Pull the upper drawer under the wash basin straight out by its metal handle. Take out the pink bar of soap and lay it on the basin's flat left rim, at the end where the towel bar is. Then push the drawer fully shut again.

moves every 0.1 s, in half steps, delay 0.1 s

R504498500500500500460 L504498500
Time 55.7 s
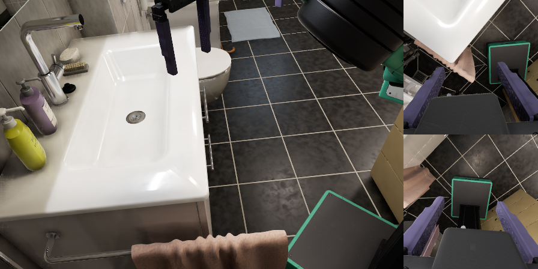C545 R544572429500600500566500575080e603539462 L488574372500600500566500575080e534529316

R500510502498502504460
R492526504494506510460e515506517
R486542509493510516463e525512529
R482554511491512520500e528528535
R479566513487514525500
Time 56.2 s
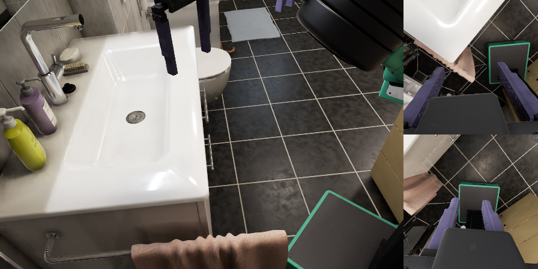C545 R542580431491600496570509571034e606541466 L488574372500600500566500575080e534529316

R475572515485516527500
R473576515485516529500
R471576515485516529500
R471576515485518529500
R473576515485518529500
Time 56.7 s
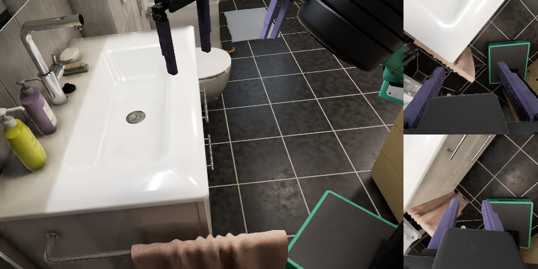C545 R532603435462592486574539555034e618558478 L488574372500600500566500575080e534529316

R473574517485518529500
R473574517485518531500
R471574517485516531500
R471576517487516529500
R471576519487518529500
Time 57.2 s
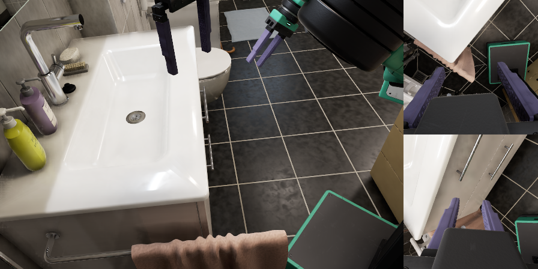C545 R524624440437576483567564536034e627573480 L488574372500600500566500575080e534529316

R471574519485518531500
R469572519485518531500
R463570518487518531500
R457564514487518529500
R451556512487518529500
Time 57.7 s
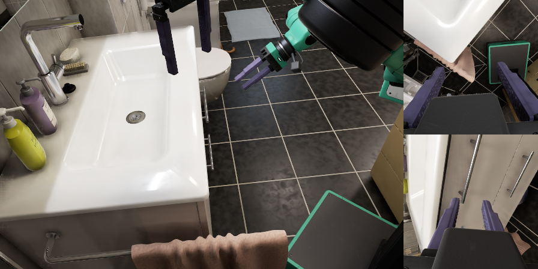C545 R514644444416553486551584516034e628589476 L488574372500600500566500575080e534529316

R448544510489516525500
R452534506491514520500
R458522504493512518500
R466514504495510514500
R480508503496508508500
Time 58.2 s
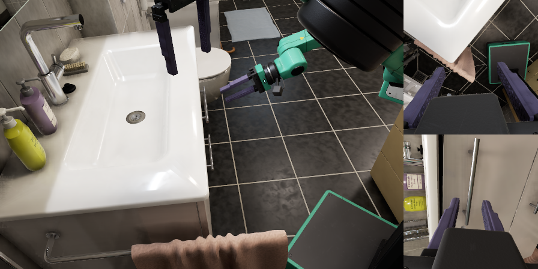C545 R501653445407536492536593504034e623604465 L488574372500600500566500575080e534529316

R492504502498504504500
hold
hold
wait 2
R502496500
R504494500
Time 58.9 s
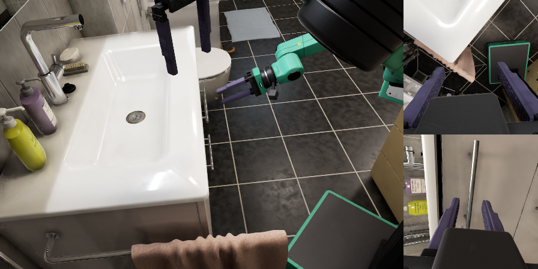C545 R500653445406534494534594502034e622605463 L488574372500600500566500575080e534529316

hold
hold
R500500500
R484506499
R468512495
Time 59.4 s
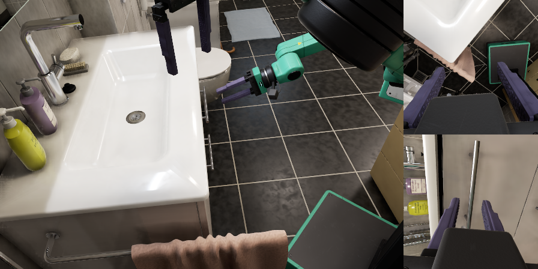C545 R499654446406534494534594502034e620605463 L488574372500600500566500575080e534529316

R456514496
R454516496
R462512498
R472510499
R478508499
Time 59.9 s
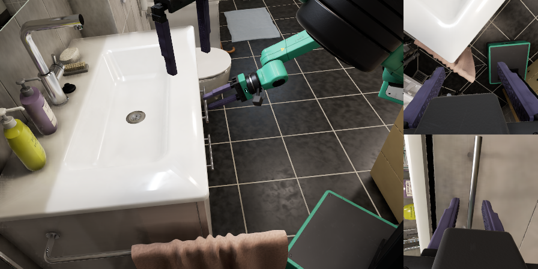C545 R488658445406534493534594502034e607600458 L488574372500600500566500575080e534529316

R482504499
R490500498
R500498500
R504498500
hold
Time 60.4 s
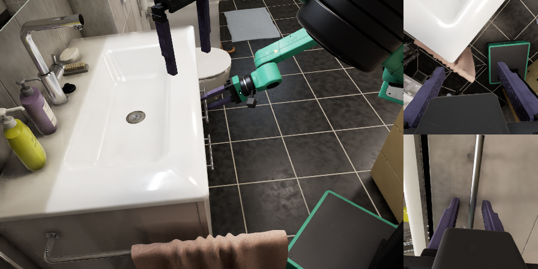C545 R484659445406534494534594502034e600598453 L488574372500600500566500575080e534529316

R504498500500500500466
hold
hold
hold
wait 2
R504494500
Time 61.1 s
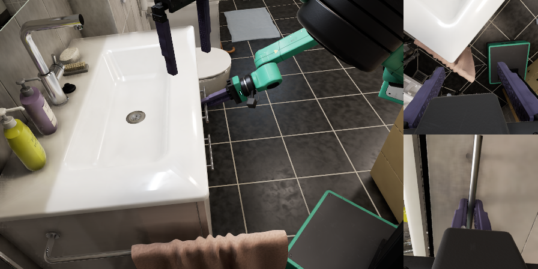C545 R484660445406534494534594502010e600598453 L488574372500600500566500575080e534529316

R516496499
R532496501
R550496502
R562496503
R572496503 L508496500
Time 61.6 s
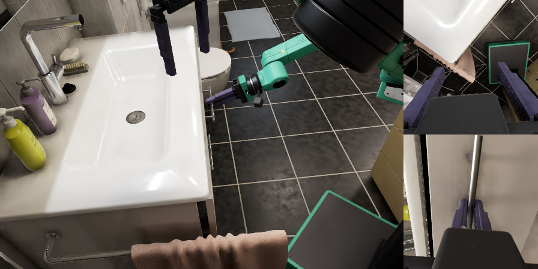C545 R493660445406535494535594503010e612603459 L487574372501600500566500575080e534529315

R578496504
R586496504
R594496506
R600496505
R602496507
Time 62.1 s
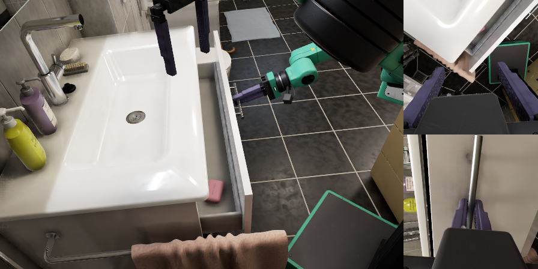C545 R515660447407535494535594503010e633609464 L487574372501600500566500575080e534529315

R602496507
R600496507
R596496508
R592496506
R584496506
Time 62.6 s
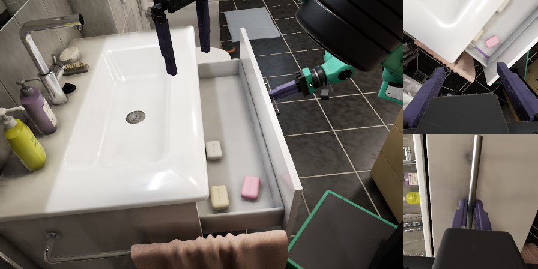C545 R545659449407535494535594502010e663603465 L487574372501600500566500575080e534529316

R572496505
R556496505
R542496504
R524496503
hold
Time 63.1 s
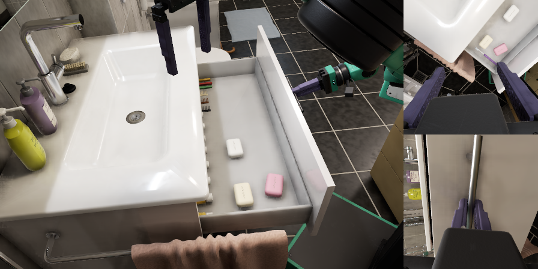C545 R559659450406535494535594502010e672596466 L488574372500600500566500575080e534529316

hold
L508518494500504498486
L513542487502508496500
L520562489504512496500
L526574495504518498500
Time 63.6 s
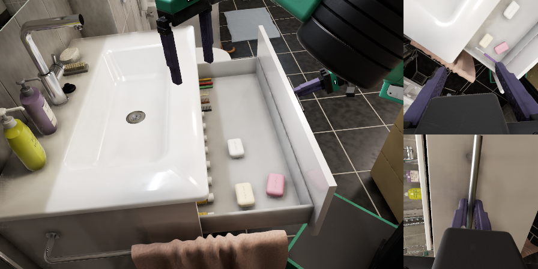C545 R559659450406535494535594502010e672596466 L490583370503600501570497571066e533535311

L530586505506524498500
L535594514510530498500
L537596520510532502500
L537594524510534504500
L539592528512534503500
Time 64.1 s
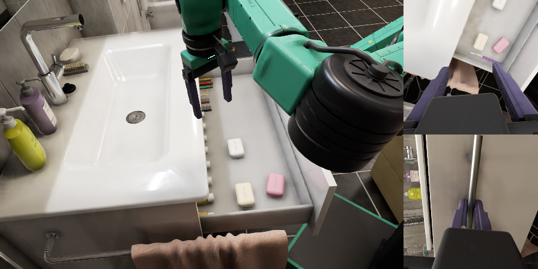C545 R559659450406535493535594502010e672595466 L498606373504600507585493552066e531551305

L541592530512534503500e500606496
L541592530510532504500e508578498
L541592526510530506500e514556495
L541592520510528506500e518544493
L543594514508526506500e516534495
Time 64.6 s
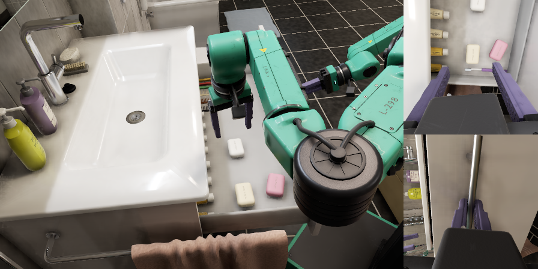C545 R559659450406535493535594502010e672595466 L508633381505599516597492522066e532574302

L547594510506524506500
L550592504504522504500
L554588501504522504500
L558586501506524506500
L560582501506524506500
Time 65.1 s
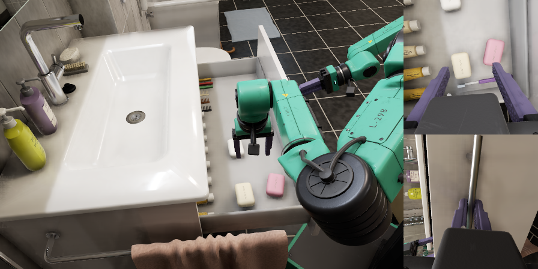C545 R559659450406535493535594502010e672595466 L524661384506598520600495496066e538585301

L558576499504522506500
L552564502504522506500
L546554502504520504500
L538542502504516504500
L528530503504512504500
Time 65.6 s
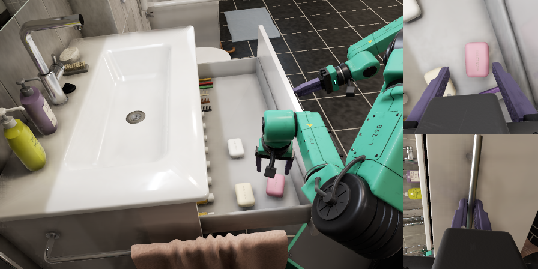C545 R559659450406535493535594502010e672595466 L536677384506597523597499477066e544594301

L516516501
L506504500500502500500
hold
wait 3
L500498498
hold
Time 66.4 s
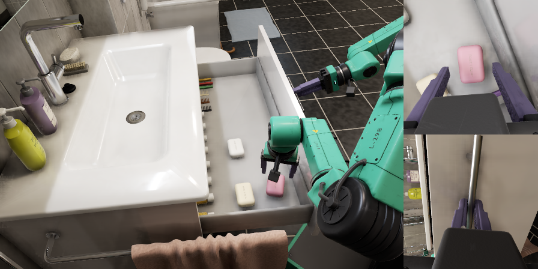C545 R559659450406535493535594502010e672595466 L539680385506597524596500473066e546597302

hold
L502520500500502498500
L502542498498504496500
L502548498498504496500
L504548500500504496500
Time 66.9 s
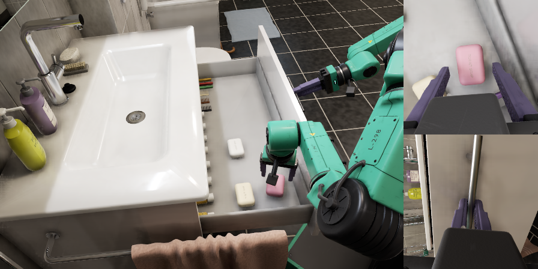C545 R559659450406535493535594502010e672595466 L539686384509597522596498471066e548601304

L502540500500504496500
L502530498498504498500
L502516498
L502504498500500500500
L502498500
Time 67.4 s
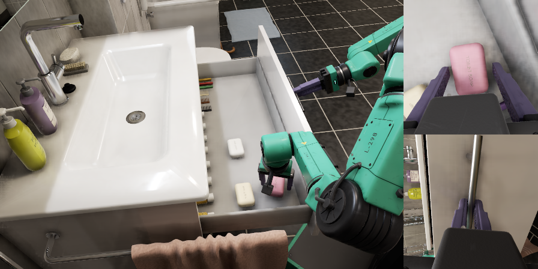C545 R559659450406535493535594502010e672595466 L539695384512597521595495468066e549605307

hold
L500498500500500500460
L500498500500500500460
L502498502500500500460
L502498502500500500460
L502498502500500500490
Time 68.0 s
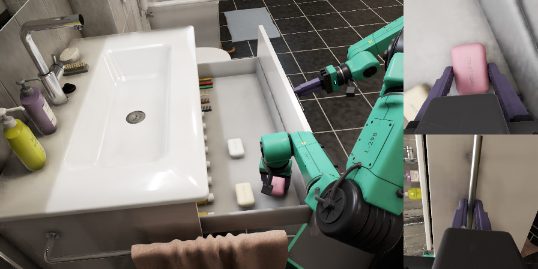C545 R559659450406535493535594502010e672595466 L539695384513597521595495468053e549605307

L502498502500500500490
L500498500500500500490
hold
hold
hold
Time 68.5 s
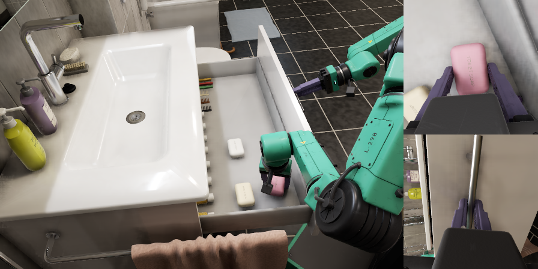C545 R559659450406535493535594502010e672595466 L539695385513597521595494468053e548605307

hold
L498478500500498502500
L492454500500492502500
L480444501500484500500
L470440501500476498500
L462442502498468498500
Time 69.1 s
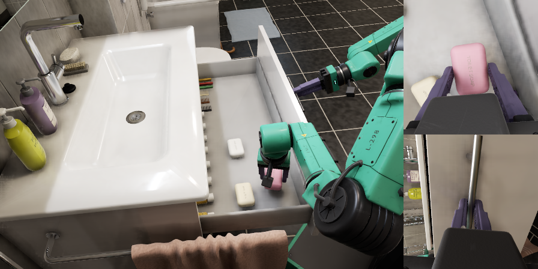C545 R559659450406535493535594502010e672595466 L535683385510597522598495480053e546599304

L458446502498466498500
L456450502498464500500e494490496
L456452502498464500500
L458450502498464500500
L458446502498464500500
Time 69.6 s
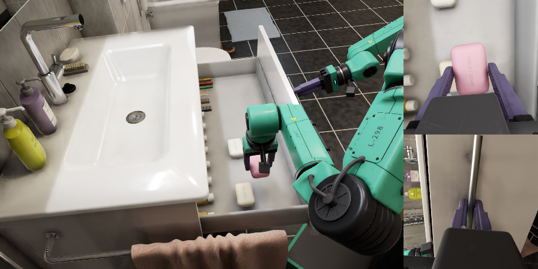C545 R559659450406535493535594502010e672595466 L523669386502597523599494515053e543596303

L460440502498464500500
L462434500498464500500
L464424500498466500500
L466416498498466500500
L466408496498464500500
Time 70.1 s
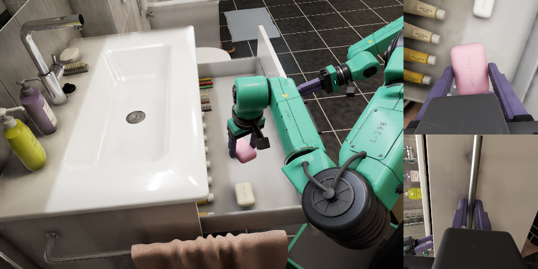C545 R559659450406535493535594502010e672595466 L512650386495598520588495547053e540592304

L462406492498464500500
L455410482498464500500
L449418472498464500500
L436438463500464502500
L426458457500466504500
